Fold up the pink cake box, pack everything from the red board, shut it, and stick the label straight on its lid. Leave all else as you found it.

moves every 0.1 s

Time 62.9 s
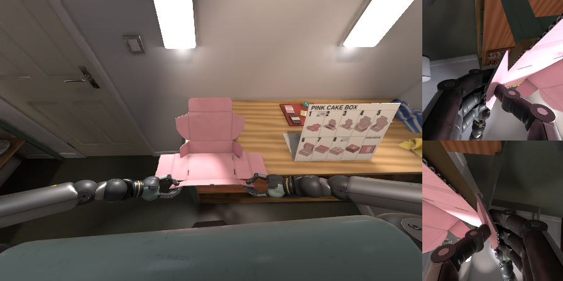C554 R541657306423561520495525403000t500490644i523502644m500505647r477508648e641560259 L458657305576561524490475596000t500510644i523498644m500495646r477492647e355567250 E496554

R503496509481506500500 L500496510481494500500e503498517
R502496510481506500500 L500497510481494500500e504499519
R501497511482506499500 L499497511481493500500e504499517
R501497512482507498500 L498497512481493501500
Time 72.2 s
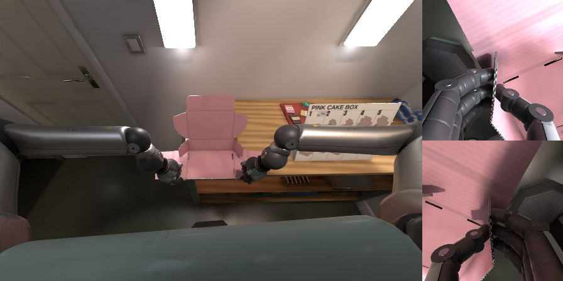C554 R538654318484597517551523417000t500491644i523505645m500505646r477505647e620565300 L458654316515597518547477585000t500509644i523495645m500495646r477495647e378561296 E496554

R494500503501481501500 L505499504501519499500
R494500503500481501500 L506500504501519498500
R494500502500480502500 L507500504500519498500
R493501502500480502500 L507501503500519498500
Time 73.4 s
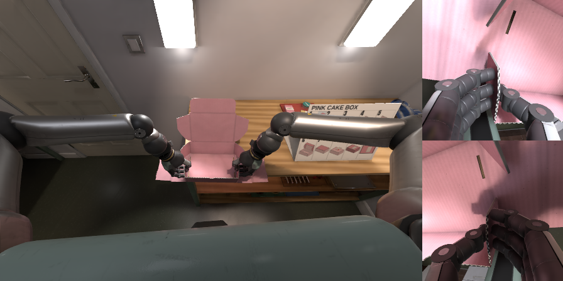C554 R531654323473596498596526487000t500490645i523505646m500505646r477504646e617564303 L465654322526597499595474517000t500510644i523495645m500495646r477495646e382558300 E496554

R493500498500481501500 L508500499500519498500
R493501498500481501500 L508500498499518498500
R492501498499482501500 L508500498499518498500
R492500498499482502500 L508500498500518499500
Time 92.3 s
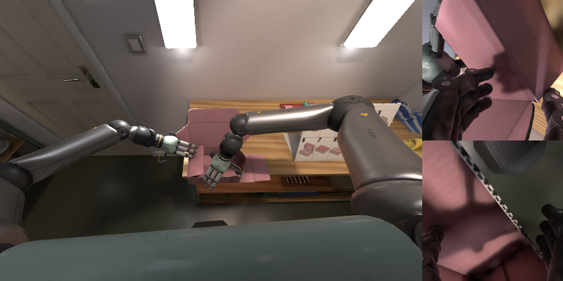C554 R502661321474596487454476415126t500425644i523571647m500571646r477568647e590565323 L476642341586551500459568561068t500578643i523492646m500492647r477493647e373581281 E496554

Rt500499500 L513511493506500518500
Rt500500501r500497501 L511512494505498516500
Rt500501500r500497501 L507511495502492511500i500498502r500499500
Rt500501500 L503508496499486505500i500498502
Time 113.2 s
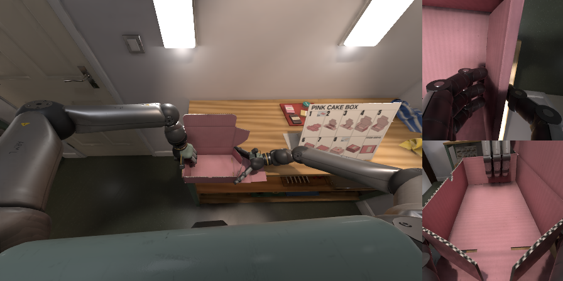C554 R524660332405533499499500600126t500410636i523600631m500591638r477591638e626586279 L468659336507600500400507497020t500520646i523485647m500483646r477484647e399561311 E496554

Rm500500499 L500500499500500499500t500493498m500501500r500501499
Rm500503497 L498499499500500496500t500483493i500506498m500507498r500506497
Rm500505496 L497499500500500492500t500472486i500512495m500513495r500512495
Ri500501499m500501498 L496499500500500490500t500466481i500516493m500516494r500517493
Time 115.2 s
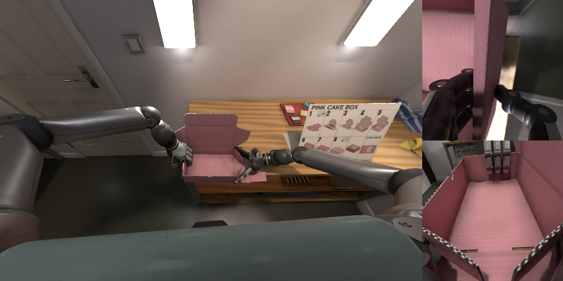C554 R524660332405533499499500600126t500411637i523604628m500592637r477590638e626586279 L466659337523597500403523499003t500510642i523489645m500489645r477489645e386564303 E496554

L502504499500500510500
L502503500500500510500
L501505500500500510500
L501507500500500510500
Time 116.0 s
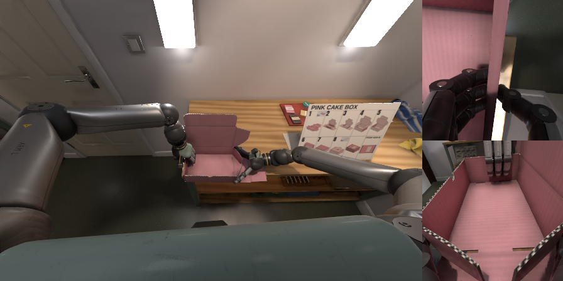C554 R524660333405533499499500600126t500411637i523604628m500594637r477591638e626586280 L466660338506600500400506499003t500510643i523490645m500490644r477490645e399563312 E496554

R501498500t500513508i500470518m500480510r500481509
R514494500t500515509i500470519m500479510r500482509
R530489500t500516509i500474515e511482495
R543484500t500516509i500489506r500488506
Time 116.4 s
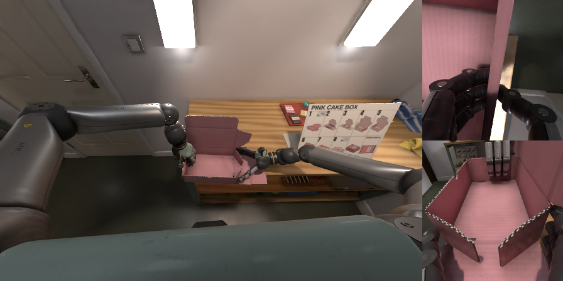C554 R533657333405533499499500600126t500422644i523577645m500576646r477575646e628583278 L467660338506600500400506500003t500510642i523490644m500489644r477488645e399563312 E496554

R547480499502499500500t500509504i500492503m500494503r500495502
R546476499507498500500
R538475499512496500500 Lt500475485i500512495r500515494
R523479497512496500500t500500498i500498499m500498499r500499499
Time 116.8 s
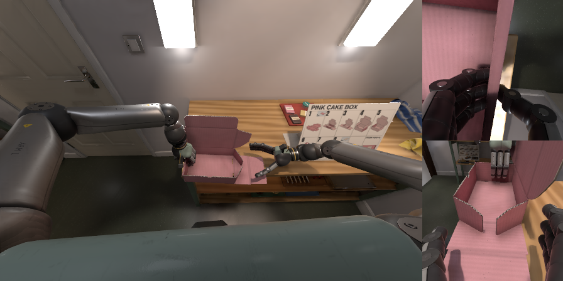C554 R552647333406533500495487599126t500428646i523572647m500572648r477572647e635572272 L466660338506600501400506500003t500510642i523490644m500489644r477488645e399563312 E496554

R509485497510496501500t500500499i500499500m500500499r500501500
R503489497509497500500t500501500m500499500r500499500
R501489497510497500500t500499500m500501500r500501500
R499486496514496500500t500502500i500498500m500498500r500498500
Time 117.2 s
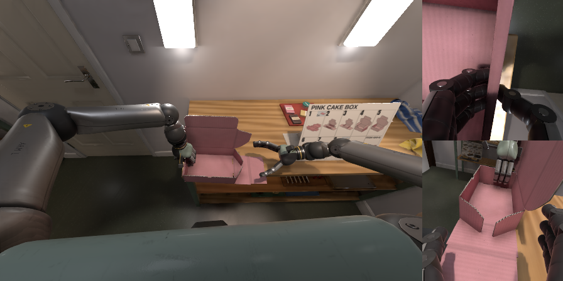C554 R553642331405533500491472596126t500428646i523571647m500571647r477571647e637568268 L466660338506600500400506500003t500510642i523490644m500489644r477488645e399563312 E496554

R496485495517494500500t500502500
R493485494518494500500i500498500m500499500
R491486494518494500500t500499500i500501500r500501500
R490487494518494500500t500498499m500501500
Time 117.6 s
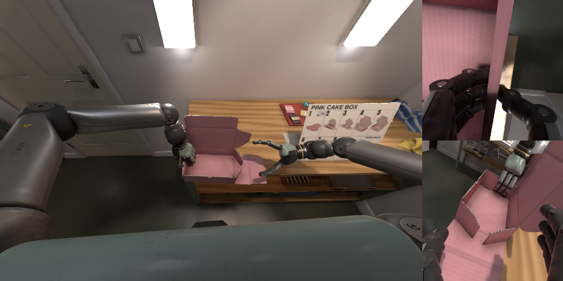C554 R550636329405533500482447583123t500429646i523570647m500570647r477571647e639564266 L466660338506600501400506500003t500510642i523490644m500489644r477488645e399563312 E496554

R489487494518494500500t500498499
R488488493518495501500
R487488494518495501500
R485489494518495500500
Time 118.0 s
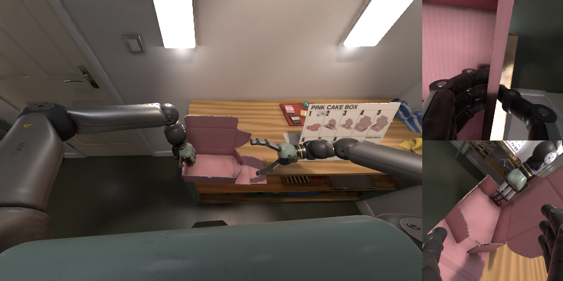C554 R546631327405532501477429567125t500428645i523571647m500571647r477571647e640562263 L466660338506600501400506500003t500510642i523490644m500489644r477488645e399563312 E496554

R484489494518494500500
R483490494518494501500
R482492494518495501500
R480493494518495501500
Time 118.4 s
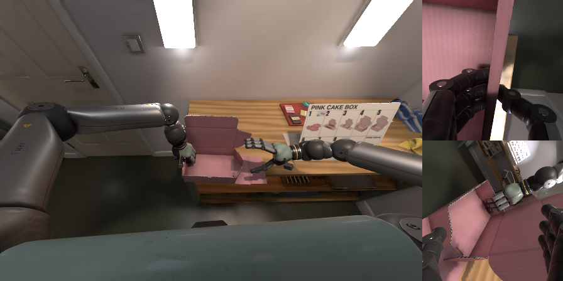C554 R538627324405530502473412540125t500428645i523571647m500571647r477571647e640561263 L466660338506600501400506500003t500510642i523490644m500489644r477488645e399563312 E496554

R478493494519494500500
R476494493519494500500
R474495492518494501500
R472498492518493501500
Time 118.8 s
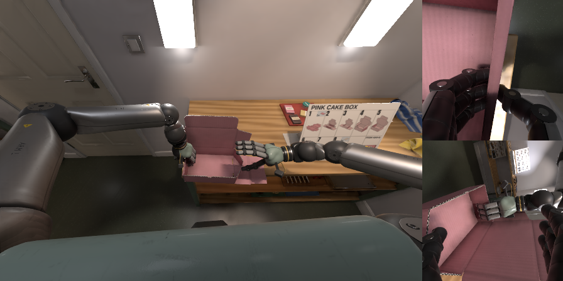C554 R529625321404529502472405515125t500428645i523571647m500571647r477571647e639563265 L466660338506600501400506500003t500510642i523490644m500489644r477488645e399563312 E496554

R472501492518493500500e494509515
R476502493514495499500
R480502494511496499500
R482503493509496499500
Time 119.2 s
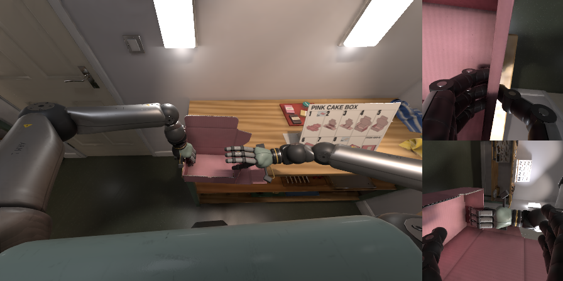C554 R518626318404529499471405489125t500428645i523571647m500571647r477571647e637567270 L466660338506600501400506500003t500510642i523490644m500489644r477488645e399563312 E496554

R483504494509496499500
R483504494509496499500
R483503494508496499500
R483503494508496499500
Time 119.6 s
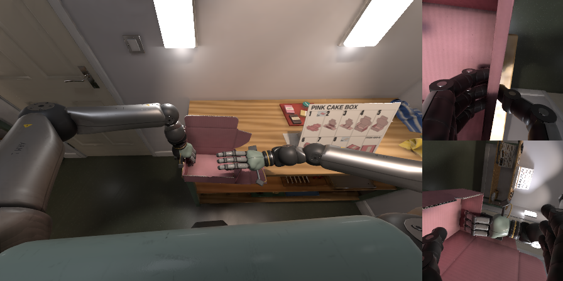C554 R512628316405530498471407477125t500428645i523571647m500571647r477571647e635570274 L466660338506600501400506500003t500510642i523490644m500489644r477488645e399563312 E496554

R483504495509496499500
R485504495509496499500
R486503494509496499500
R486503494509496499500
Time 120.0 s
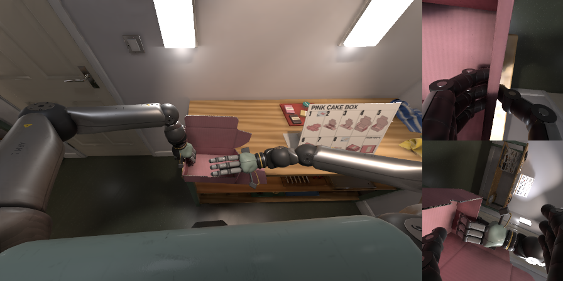C554 R504629313405532496472412461125t500428645i523571647m500571647r477571647e632574277 L466660338506600501400506500003t500510642i523490644m500489644r477488645e399563312 E496554

R485504493510496499500
R482506493513495499500
R480507492516493498500
R479507491518493498500
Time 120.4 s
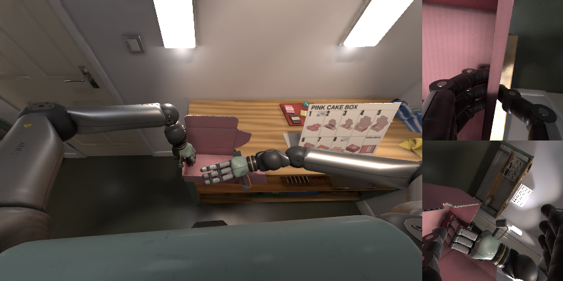C554 R497632310406535494475423441125t500428645i523571647m500571647r477571647e629578282 L467660338506600501400506500003t500510642i523490644m500489644r477488645e399563312 E496554

R481505491518493498500
R482506490518493498500
R484506492518494498500
R486506494519494498500
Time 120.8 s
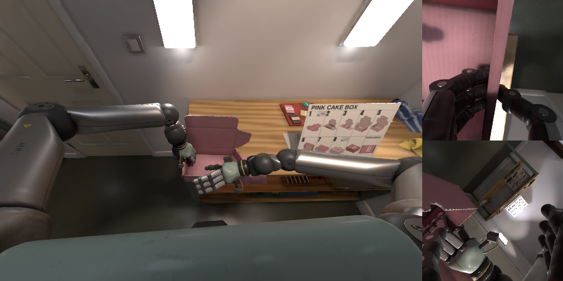C554 R489635307408538495480443420125t500428645i523571647m500570647r477571647e625582286 L467660338506600501400506500003t500510642i523490644m500489644r477488645e399563312 E496554

R488505495518494498500e492504509
R490503496515495498500
R492503497511497498500
R493503497510497499500
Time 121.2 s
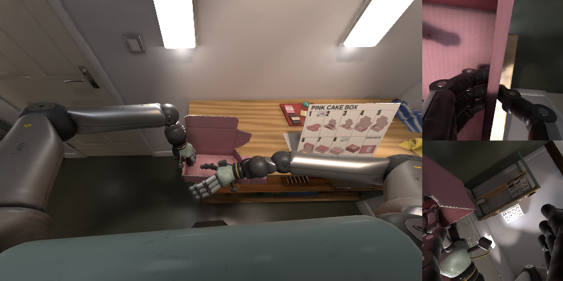C554 R486637306409542498485462409125t500428645i523571647m500570647r477571647e622584289 L467660338506600501400506500003t500510642i523490644m500489644r477488645e399563312 E496554

R493502497509497499500
R493503497510497499500
R492504497510496498500
R490504497510496498500 Lt500476486m500512495r500516493
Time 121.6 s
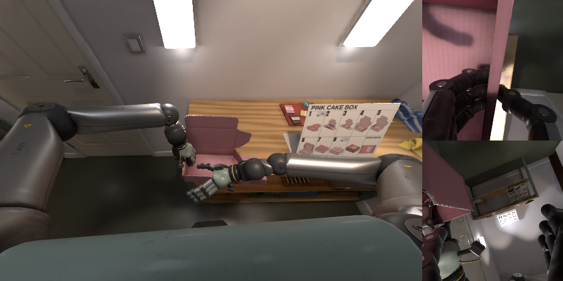C554 R482639305410544499490476403125t500428645i523571647m500570647r477571647e619586290 L467660338506600501400506500003t500510642i523490644m500489644r477488645e399563312 E496554

R488504498510497498500
R477506500508497499500
R466507502506498499500
R466507503
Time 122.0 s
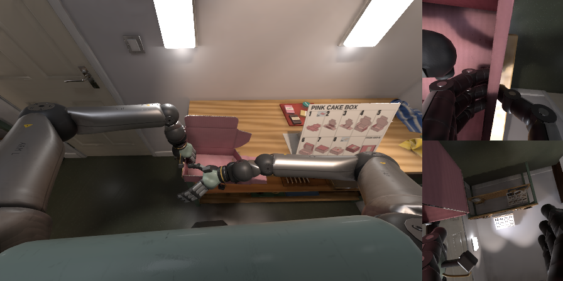C554 R473641305411545500493487401125t500428645i523571647m500570647r477571647e611592295 L466660338506600501400506500003t500510642i523490644m500489644r477488645e399563312 E496554

R473505503e476510515
R486502502501500500500
R496500501
hold
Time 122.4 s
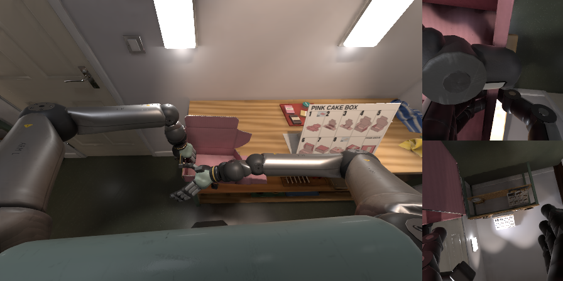C554 R466643306411545501493488401125t500428645i523571647m500570647r477571647e605595299 L467661338506600501400506500003t500510642i523490644m500489644r477488645e399563312 E496554

hold
hold
R499504500500502500500 L498507498
R498508501500504500500
R498508500 L498508498t500475485m500512496r500514495
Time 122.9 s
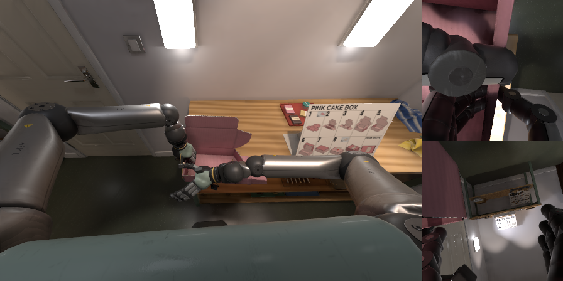C554 R466644306411545503490488401125t500428645i523571647m500570647r477571647e605596298 L467661338506600501400506500003t500510642i523490644m500489644r477488645e399563312 E496554

R500507500 L498509498
R501508500
R501509501 L498510498499500501500
R502509500
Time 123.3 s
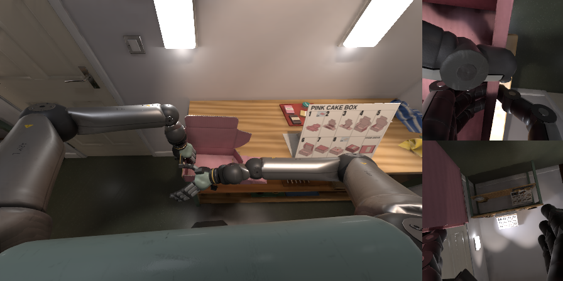C554 R466646307410544504490490401124t500428645i523571647m500570647r477571647e604598298 L467661339506600501400506500003t500510642i523490644m500489644r477488645e399563312 E496554

Rt500499500
hold
R501507500
Lt500478487i500512495m500511496r500513495
Lt500483491i500509497m500508497r500510496
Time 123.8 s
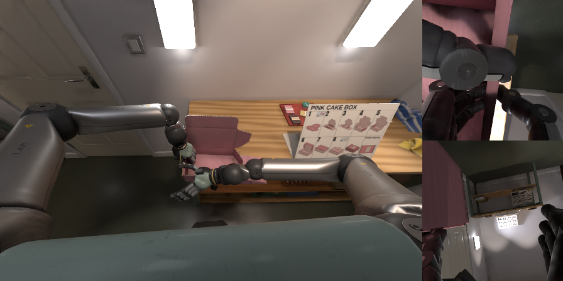C554 R466646307410544505490491401124t500428645i523571647m500570647r477571647e604598298 L467661339506600501400506500003t500510642i523490645m500489644r477488645e399563312 E496554

Lt500487494i500506498m500505498r500508497
Rt500498500 Lt500490496i500504499m500504499r500506498
Lt500492497m500503500r500505499
Lt500493498i500503500m500502500
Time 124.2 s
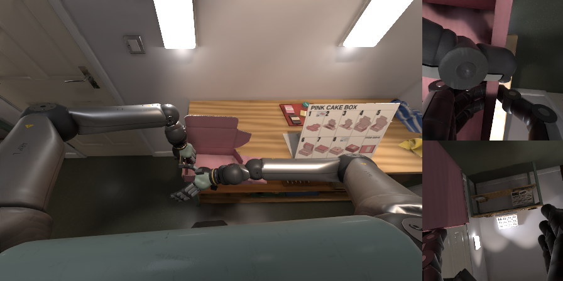C554 R466646307410544505490491401124t500428646i523571647m500570647r477571647e604598298 L466661339506600501400506500004t500510642i523489645m500488645r477487645e400563312 E496554

Rt500498499 Lt500495499r500504500
Li500503499m500502499r500504499
Lt500496499
Li500502499m500501500
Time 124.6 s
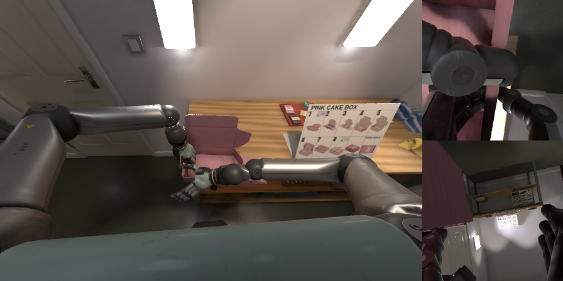C554 R466646307410544505490491401124t500429646i523571647m500570647r477571647e604598297 L466662338506600500400506500005t500510643i523489646m500487645r477487646e400564312 E496554

Rt500497499 Lr500503499
hold
R502509500t500497499 Lt500496499
R502510500t500496499
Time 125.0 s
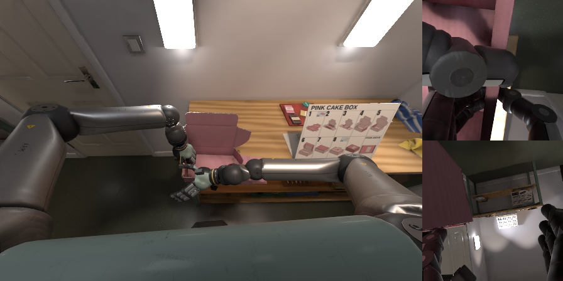C554 R466646306410544505490491401124t500428645i523571647m500570647r477571647e604598297 L466662338506600500400506500006t500511643i523488645m500487646r477487646e400564312 E496554

R503512500t500496498r500499499
R503514500
hold
R502513501494501498500
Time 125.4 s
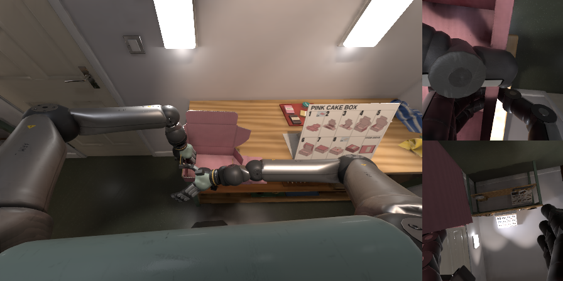C554 R466647307410543506491493401125t500428645i523571647m500570647r477570646e605598297 L466662338506600500400506500006t500511643i523488645m500487646r477487646e400564312 E496554

hold
hold
hold
R503507501 L498502498t500498499i500501500m500501500r500502500
R502503501t500496499 L498501498t500499500i500501500m500501500r500501500
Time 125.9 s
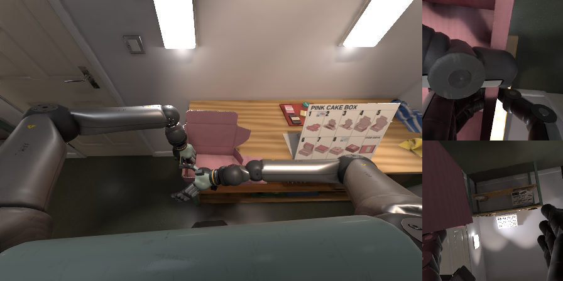C554 R466647307410544506490493401125t500428645i523571647m500570647r477570646e605598297 L466662338506600500400506500006t500511643i523488645m500487646r477486646e400564312 E496554

R501498501 L499500498t500501500i500499500m500499500r500499500
R501494501 L499498498
R500490501t500496499 L499498498t500502500i500499500m500498500r500499500
R499489499 L498498498i500499500r500499500
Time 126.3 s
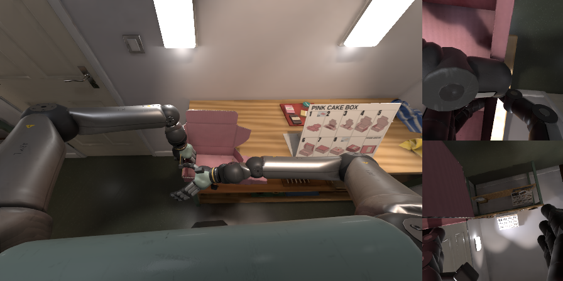C554 R466644306411545504490489401126t500425644i523571647m500570647r477570646e605596297 L466662337505600500400505500009t500512643i523487646m500485646r477485646e400563311 E496554

R499492498t500501501 Lt500506500i500495500m500495500r500495500
Rt500503501 Lt500509501i500492500m500493500r500493500
L500499499t500509501
Lt500507501
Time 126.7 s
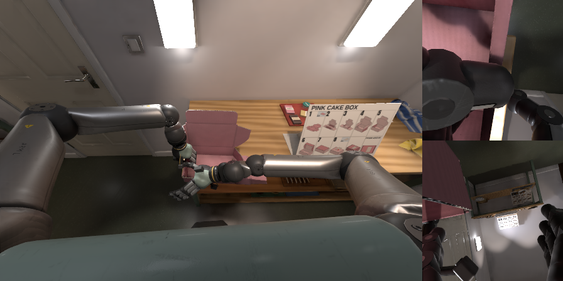C554 R466642306411545504490488401126t500427645i523571647m500570647r477570646e605596298 L466661337505600500400505500022t500519644i523480646m500480646r477479646e399563311 E496554

Li500497501m500498501
Lt500503501
R503500498t500502500i500499500m500499500r500497500 Lt500503500i500497500m500498500r500498500
R517498496t500505500i500496500m500495500r500494500 Lt500506500i500495500m500495500r500495500
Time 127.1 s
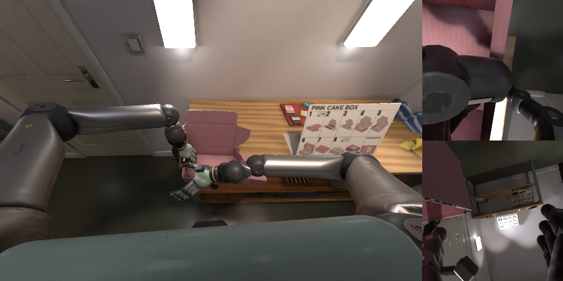C554 R467642306411545504490488401123t500429645i523570647m500570647r477568646e606596298 L466661337505600500400505500029t500524645i523477646m500477646r477477646e400563311 E496554

R533496494t500508500i500492500m500492500r500491500 Lt500509500i500492500m500492500r500492500
R544494491499500500500t500510500i500490500m500490500r500490500 Lt500511500i500489500m500489500r500489500
R548493489498501501500t500510499i500490499m500490499r500490500e539473474 Lt500512500i500488500m500488500r500488500
R543491488492502504500i500490499m500490499r500489500 Lt500513500i500488500m500488500r500488500e503498502
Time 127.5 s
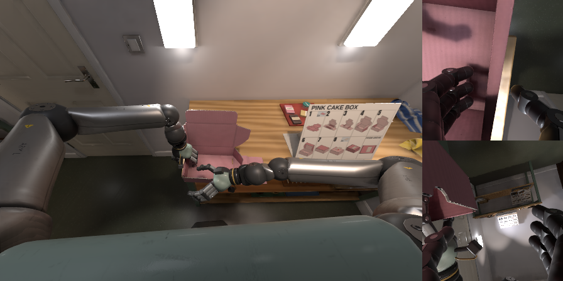C554 R486639303411544504488485402100t500440645i523558647m500557647r477556646e620587288 L466661337505600500400505500053t500536645i523465647m500465647r477465647e399563311 E496554

R536490487486503506500t500506500i500490500m500490500r500489501 L499497499t500513500i500488500m500488500r500488500
R530490486483503507500t500506500i500489500m500489500r500488500 L499483499t500513500i500488500m500488500r500488500
R525491486483503507500t500508500i500489500m500489500r500488500 L500469499t500513500i500488500m500488500r500488500e500476503
R524491487483502506500t500509500i500488500m500488500r500489500 L501461500t500513500i500488500m500488500r500488500e500462503
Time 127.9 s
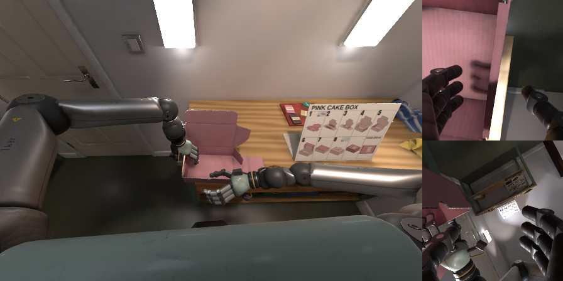C554 R499635297407536498486460410080t500446645i523545647m500544646r477542647e631578276 L466652337505600500400505500082t500550645i523450647m500451647r477450647e399557312 E496554

R524491488483502506500t500509500i500488500m500489500r500495500 L504461499t500513500i500489500m500489500r500489500
R525494489482503505500t500509500i500495500m500495500r500495500 L517469497500500497500t500513500i500489500m500489500r500489500e508474503
R526499490483503504500t500510500i500495500m500495500r500495500 L531480495500501494500t500512500i500489500m500489500r500489500e514484505
R528505493483503504500t500510500r500496500e509489483 L541489494500501493500t500511501i500488500m500488500r500488500
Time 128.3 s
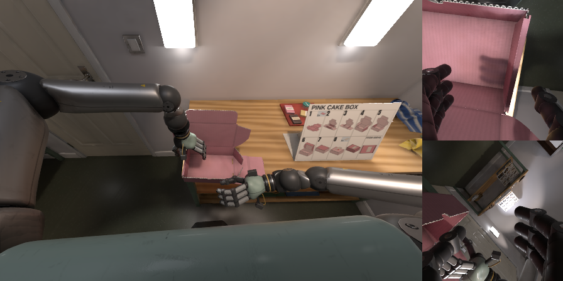C554 R510632293404528494486437424062t500456645i523536647m500536647r477536647e637569268 L476640336511599500401511500110t500564645i523436647m500436647r477436647e402544314 E496554

R530510494482504503500t500501500i500499500m500499500r500499500e506489486 L546495492499501492500t500511500i500489499m500488499r500490500
R533515496483505502500t500508499i500494499m500494499r500494499 L548496493500501491500t500510500i500492500r500492500
R535522496483506501500t500501500i500499500m500499500r500499500 L547499493500501491500m500496500
R536526497484507500500t500505500e501497494 L547497494500501492500e521519507
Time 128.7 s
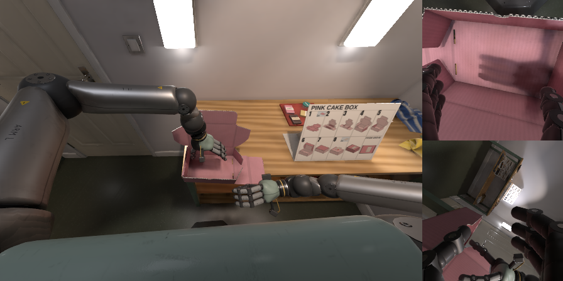C554 R525641291403524495483419445054t500461645i523533646m500533646r477533646e639566262 L497639334523597500403523502126t500575645i523426647m500426646r477426647e410548317 E496554

R537530497484507500500t500508499i500497500m500497500r500498500e502499494 L547498494500501492500e524519506
R536533499485507500500t500503500i500501500m500501500r500501500 L546502494500501492500e525517506
R535536500485508499500 L544506494500501492500e525515505
R532539502486509499500 L537518494e524517503
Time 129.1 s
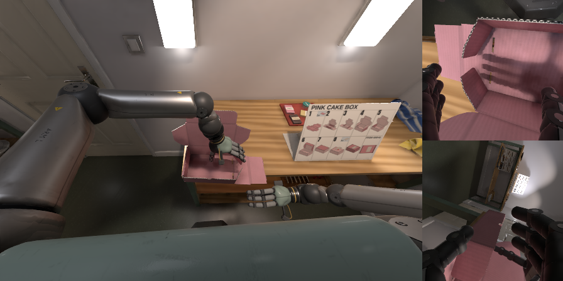C554 R541656292403524501477408467051t500465645i523534646m500533646r477533646e639567260 L517641332533594499406533503126t500576645i523426647m500426647r477426647e421555320 E496554

R528541504487509500500 L526527497
R523544506487510500500t500499500 L514530498501500499500
R518546507487511500500 L504528498
R514546509488512500500 L496523499
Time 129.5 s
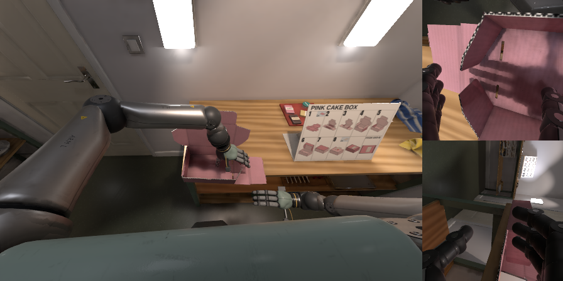C554 R551676295404524511475404489052t500464645i523534646m500534646r477534646e635578261 L522654331534594499406534503126t500576645i523426647m500426647r477426647e428564320 E496554

R510543512489512500500 L493518500
R499532521491510500500 L493515500
R486517530493508500500 L495512499
R481505533 L496507500
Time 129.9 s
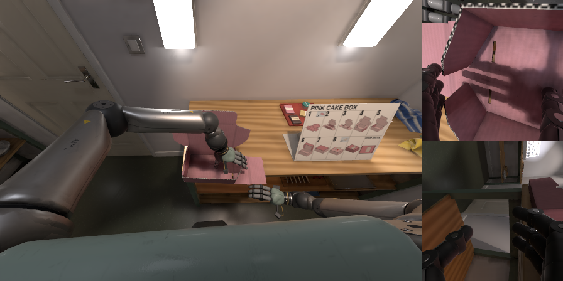C554 R549688306405525520475403505052t500464645i523534646m500534646r477534646e629591263 L521659332533594499406533503126t500576645i523426647m500426647r477426647e427567320 E496554

R482498528 L496507500t500499500
R489496517
Lt500500499
Rr500501500
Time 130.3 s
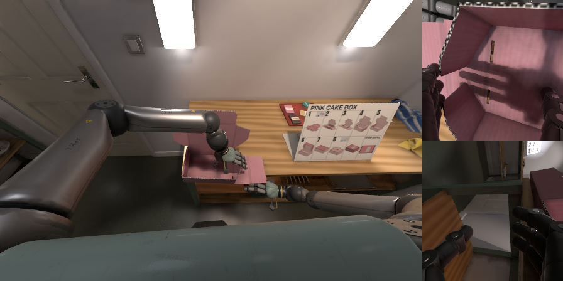C554 R545687312406526520475403505052t500464645i523534646m500534646r477534646e627593266 L520659332531595499405531503126t500575645i523426647m500426647r477426647e429567320 E496554

L498506499
Li500500499m500501499r500500499
Li500507502m500508502r500506502
R499499500 Li500520506m500520506r500520506
Li500520505m500520505r500520505
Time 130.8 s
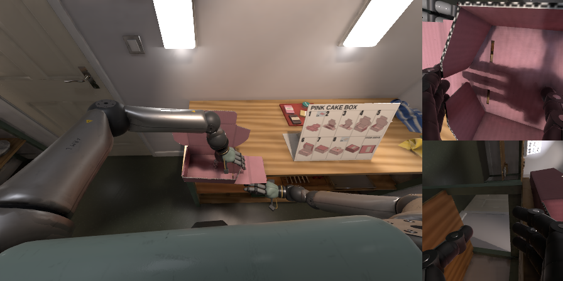C554 R545687312406526520475403505052t500464645i523534646m500534646r477534646e627593266 L521659332531595499405531503123t500575645i523433649m500434649r477432649e429567320 E496554

Li500520504m500520504r500520504
Li500521502m500521502r500521502
Li500521501m500520501r500521501
Li500520500m500520500r500520500
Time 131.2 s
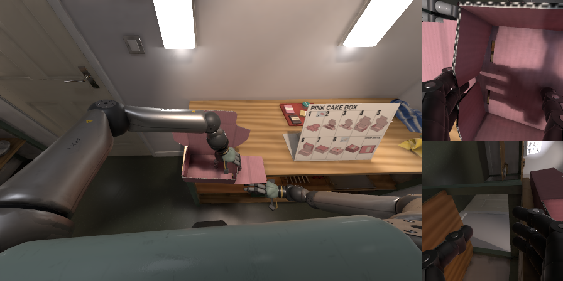C554 R545687312406526521475403505052t500464645i523534646m500534646r477534646e627593266 L521659332531595499405531503094t500575645i523461653m500463653r477461653e429567320 E496554

Li500520498m500520498r500520498
Li500520497m500520497r500520497
Li500520496m500520496r500520496
Li500519495m500519495r500519495
